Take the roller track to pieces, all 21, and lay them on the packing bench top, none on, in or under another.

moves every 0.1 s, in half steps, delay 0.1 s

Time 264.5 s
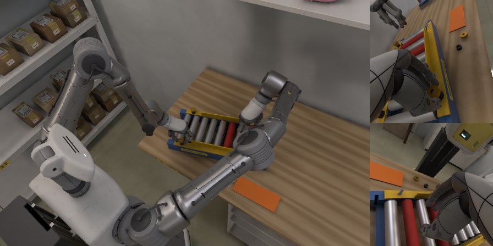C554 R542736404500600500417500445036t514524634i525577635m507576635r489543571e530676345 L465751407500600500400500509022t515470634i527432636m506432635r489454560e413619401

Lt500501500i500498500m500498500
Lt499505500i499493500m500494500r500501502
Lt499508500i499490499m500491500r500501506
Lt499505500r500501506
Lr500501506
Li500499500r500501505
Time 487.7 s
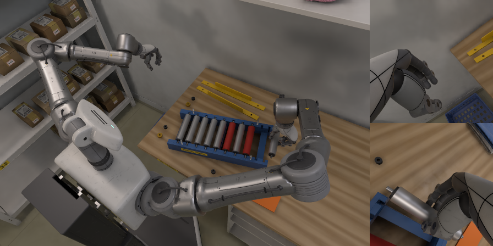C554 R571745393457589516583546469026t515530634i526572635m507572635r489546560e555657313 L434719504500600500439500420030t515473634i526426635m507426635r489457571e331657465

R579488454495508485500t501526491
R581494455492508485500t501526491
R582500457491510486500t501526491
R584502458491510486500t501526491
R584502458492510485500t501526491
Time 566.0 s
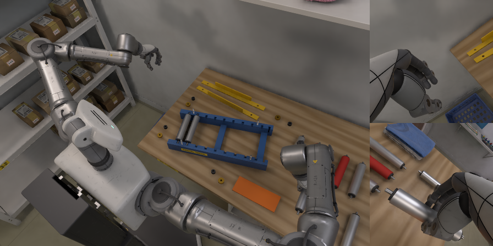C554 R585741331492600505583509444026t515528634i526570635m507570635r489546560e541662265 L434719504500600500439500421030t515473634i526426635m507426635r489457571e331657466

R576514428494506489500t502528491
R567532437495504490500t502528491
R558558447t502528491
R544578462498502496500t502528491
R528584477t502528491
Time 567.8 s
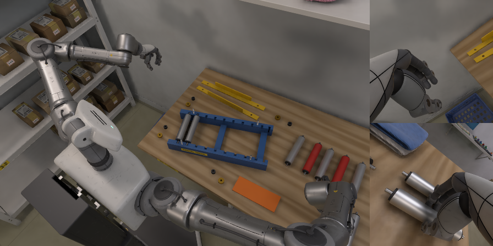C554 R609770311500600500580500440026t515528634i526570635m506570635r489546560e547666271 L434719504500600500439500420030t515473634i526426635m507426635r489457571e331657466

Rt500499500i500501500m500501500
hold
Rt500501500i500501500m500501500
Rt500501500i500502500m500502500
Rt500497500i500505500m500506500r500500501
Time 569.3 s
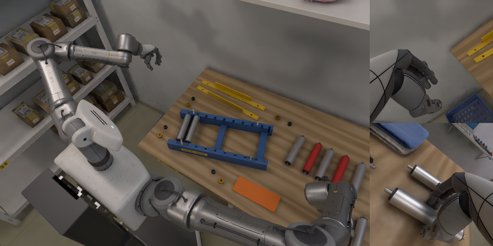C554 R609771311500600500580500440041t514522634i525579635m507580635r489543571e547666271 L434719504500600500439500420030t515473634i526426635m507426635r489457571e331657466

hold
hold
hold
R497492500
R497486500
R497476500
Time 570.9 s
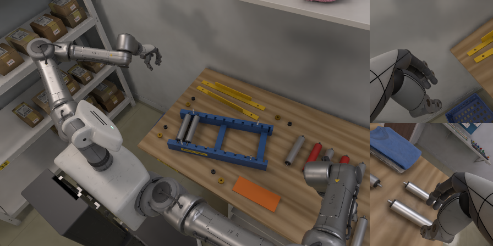C554 R598741320497600502582504442041t514522634i525579635m507580635r489543571e540663261 L434719504500600500439500420030t515473634i526426635m507426635r489457571e331657466

R424494572505494510500
R423498573505494513500
R423500570505494513500
R421500572506494511500
R420498570506494511500
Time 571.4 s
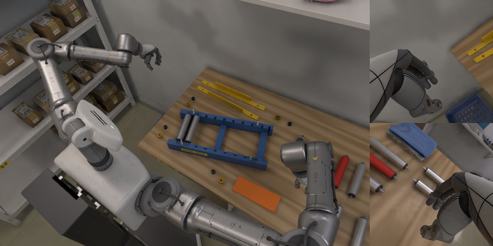C554 R579741340488599506584513447041t514522634i525579635m507580635r489543571e544661270 L434719504500600500439500420030t515473634i526426635m507426635r489457571e331657466

R420498570506494511500e523486557
R421500572506494511500
R420500573506494511500
R419502572505494513500
R420500570503494511500
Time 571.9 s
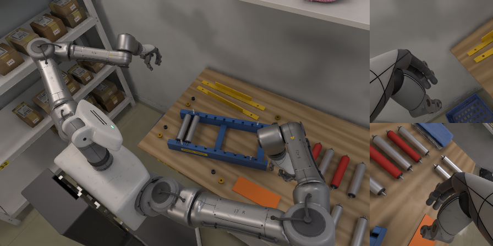C554 R561740357480598510585522452041t514522634i525579635m507580635r489543571e549659282 L434719504500600500439500420030t515473634i526426635m507426635r489457571e331657466

R421498572506494511500e516486579
R423498573506494511500
R423496573506492511500
R421496572506492511500
R421496572506494511500e504494586
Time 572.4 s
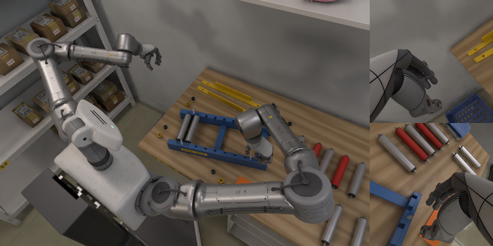C554 R540740376471595512585531458041t514522634i525579635m507580635r489543571e554656302 L434719504500600500439500420030t515473634i526426635m507426635r489457571e331657466

R424498572506494511500
R427498571506494511500
R424498572506494511500e493500589
R421498572506494511500
R423498573507494510500
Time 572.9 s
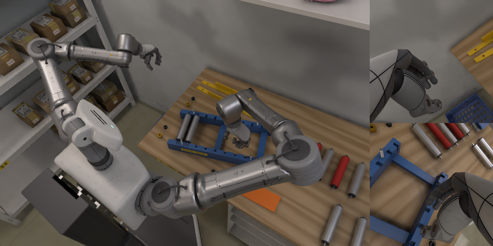C554 R520739396462591514584540464041t514522634i525579635m507580635r489543571e553655325 L434719504500600500439500420030t515473634i526426635m507426635r489457571e331657466

R424500572507494510500
R426500570506494511500e477508583
R427500569506494511500
R431504561506496508500
R436512550506496508500
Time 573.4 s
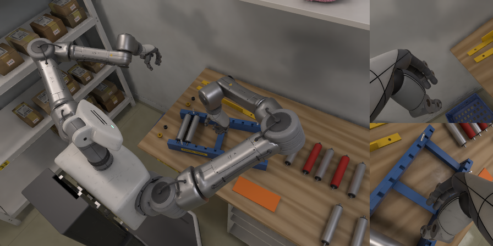C554 R500739415453587515582549471041t514522634i525579635m507580635r489543571e548656348 L434720504500600500439500420030t515473634i526426635m507426635r489457571e331657465

R444528536
R455542521
R464550512
R469548507e487526537
R477538503
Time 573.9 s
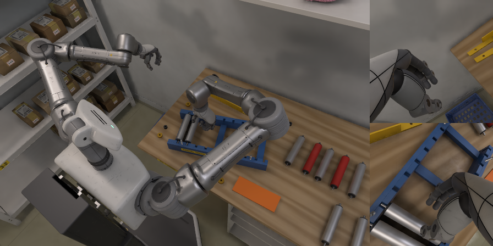C554 R486748425450585516581552473041t514522634i525579635m507580635r489543571e543662363 L434720504500600500439500420030t515473634i526426635m507426635r489457571e331657465

R486524500
R493510499501500501500
hold
hold
hold
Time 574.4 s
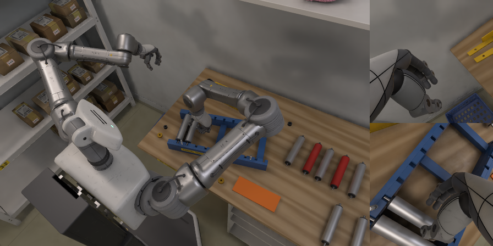C554 R483754426450585517580553474041t514522634i525579635m507580635r489543571e542665367 L434720504500600500439500420030t515473634i526426635m507426635r489457571e331657465

hold
R501500496
hold
hold
R503498497
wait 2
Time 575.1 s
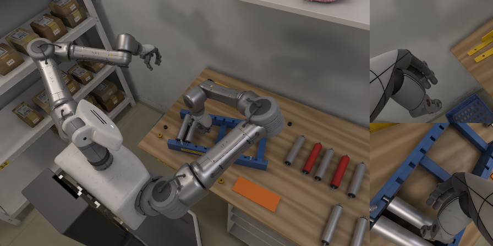C554 R483754426450585517580553474041t514522634i525579635m507580635r489543571e542665367 L434720504500600500439500420030t515473634i526426635m507426635r489457571e331657465

E491500
E469500
E441500
E425500
E430500
E454500
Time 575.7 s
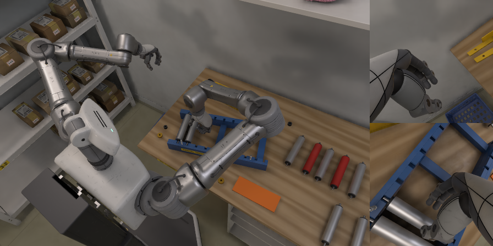C554 R483754426450585517580553474041t514522634i525579635m507580635r489543571e542665367 L434720504500600500439500420030t515473634i526426635m507426635r489457571e331657465

hold
hold
hold
hold
hold
hold
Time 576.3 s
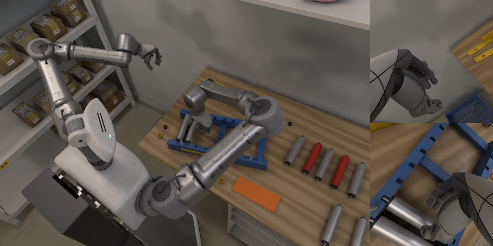C554 R483754426450585517580553474041t514522634i525579635m507580635r489543571e542665367 L434720504500600500439500420030t515473634i526426635m507426635r489457571e331657465

R497502497
R493508497
R489516500
R486522503
R484524502
R486520503
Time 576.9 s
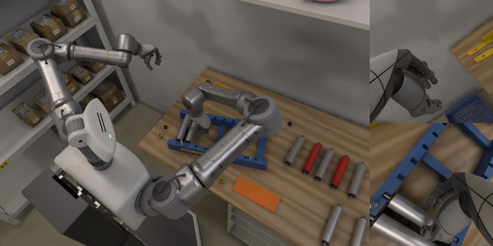C554 R481757426450585517581553474041t514522634i525579635m507580635r489543571e541667369 L434720504500600500439500420030t515473634i526426635m507426635r489457571e331657465

R488514502
R494510499
hold
R499500497
hold
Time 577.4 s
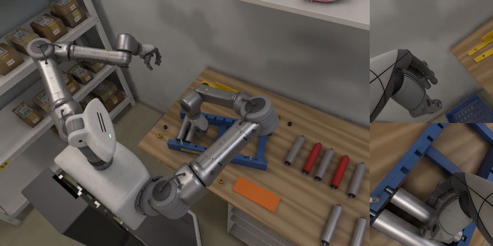C554 R479761427450585517581553474041t514522634i525579635m507580635r489543571e539670372 L434720504500600500439500420030t515473634i526426635m507426635r489457571e331657465

hold
Rt500501500i500498500m500498500
Rt501504500i500495500m500495500
Ri500495500
Rt501504500i500495500m500495500
Rt501504500i500495500m500495500
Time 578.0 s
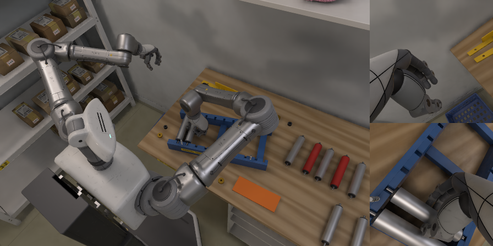C554 R478761427450585517580553474033t514526634i525574635m506575635r489543571e539670372 L434720504500600500439500420030t515473634i526426635m507426635r489457571e331657465

Ri500495500m500495500
Rt499500500i500499500m500499500
Rt501510498i499495498m500496498r500500499
Rt502521494i499490497m500491496r500500497
Rt503528491i498486496m500487495
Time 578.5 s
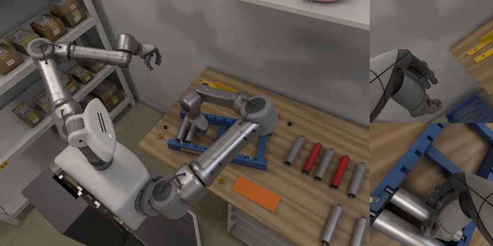C554 R478761427450585517580553474028t515528634i525571635m507572635r489544570e539670372 L434720504500600500439500420030t515473634i526426635m507426635r489457571e331657465

Rt502527491r500500497
Rt502527491i498485496m499486495r500500497
R501494498t502527491r500500497
R501490498t502527491r500501497
R500482496t502527491r500501497
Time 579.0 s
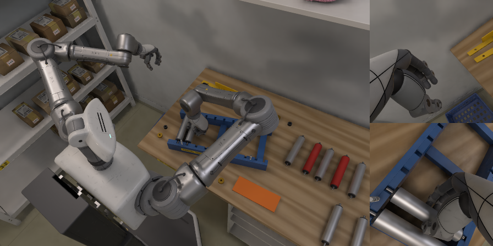C554 R478761427450585517580553474026t515529634i526571636m507571635r489544565e539670372 L434720504500600500439500420030t515473634i526426635m507426635r489457571e331657465

R500476496t502527491r500501497
R502470496t502527491r500501497
R503464497t502527491e499478493
R504454495t502527491r500501499
R508446492501500498500t502527491r500501499
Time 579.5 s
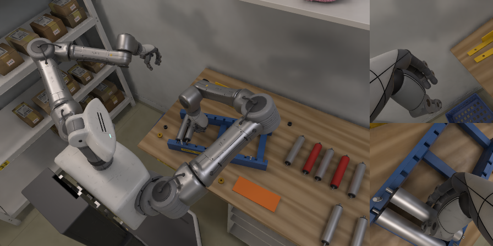C554 R479754427450585517580553474026t515529634i526571636m507571635r489545561e539666370 L434720504500600500439500420030t515473634i526426635m507426635r489457571e331657465

R524448475499502497500t502527491
R543454455498504495500t502527491
R564462438497506492500t502527491
R575470428496506489500t502527491e531472424
R579478423494506489500t502527491
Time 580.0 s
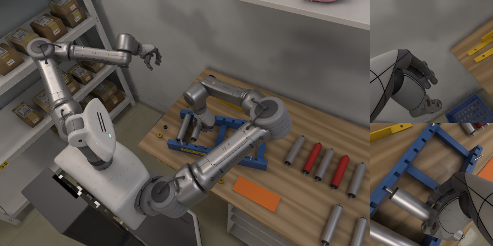C554 R489742417454587518582549470026t515529634i526571636m507571635r489546560e544657359 L434720504500600500439500421030t515473634i526426635m507426635r489457571e331657465

R579486423494506489500t502527491
R581494424494508489500t502527491
R583498425494508489500t502527491e520492417
R583500425492506488500t502527491
R583500425492506488500t502527491
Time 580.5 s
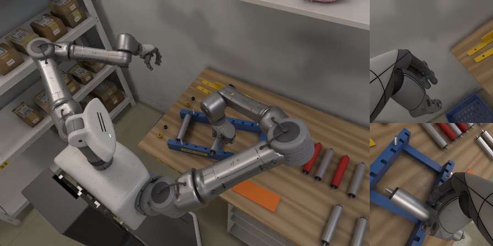C554 R513740396465592516585538463026t515529634i526571636m507571635r489546560e552653331 L434720504500600500439500421030t515473634i526426635m507426635r489457571e331656465

R583502425492508488500t502527491
R580502421492508488500t502527491
R580502421492506488500t502527491e500502413
R582502420492506488500t502527491
R582500422494508489500t502527491
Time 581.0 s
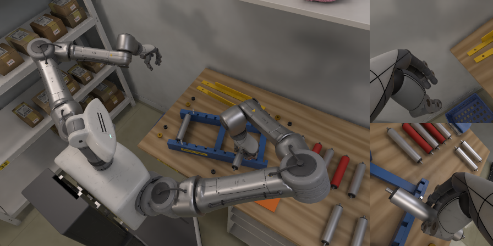C554 R532741377474596512585529456026t515529634i526571636m507571635r489546560e553654311 L434720504500600500439500421030t515473634i526426635m507426635r489457571e331657465

R582498422494508489500t502527491
R583498425492508488500t502527491
R583498425493508486500t502527491e486506431
R581498424493506486500t502527491
R579498423492506488500t502527491
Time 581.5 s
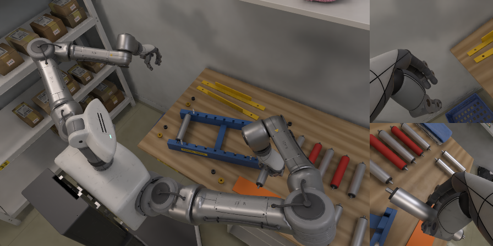C554 R554741357484598508584518449026t515529634i526571636m507571635r489546560e550657288 L434719504500600500439500420030t515473634i526426635m507426635r489457571e331657465

R581500424492508488500t502527491i498486495
R582500426493508486500t502527491
R582500426493506486500t502527491
R582500426494506489500t502527491
R577510428494508489500t502527491
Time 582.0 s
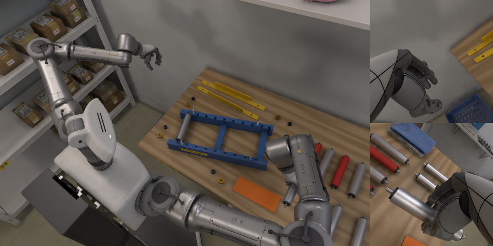C554 R578741336495600503582506443026t515529634i525570635m507571635r489546560e544661268 L434719504500600500439500421030t515473634i526426635m507426635r489457571e331656466

R572524435496506489500t502527491
R562550448497504492500t502527491
R548572460t502527491
R531584474t502527491
R517584486t502527491
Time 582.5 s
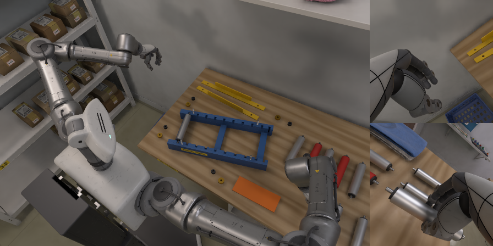C554 R592754324499600501580501440026t515529634i525570635m507571635r489546560e543663266 L434719504500600500439500420030t515473634i526426635m507426635r489457571e331656466

R506570492t502527491e522506540
R497554497t501527491
R498532499t501527491
R497520497t501527491
R496510498t501527491
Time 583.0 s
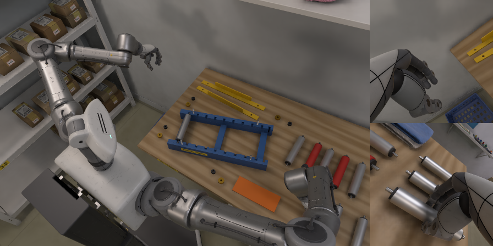C554 R594770323500600501580501440026t515529634i525570635m507571635r489546560e548665274 L434719504500600500439500420030t515473634i526426635m507426635r489457571e331657465

R496504498t501527491
R498500499t501527491
Rt501527491
Rt501527491
Rt501527491
Rt501521494i499490497m500490496
Rt500507498i500497499m500497499
Rt500499500i500501500m499500500
Rm500501500
hold
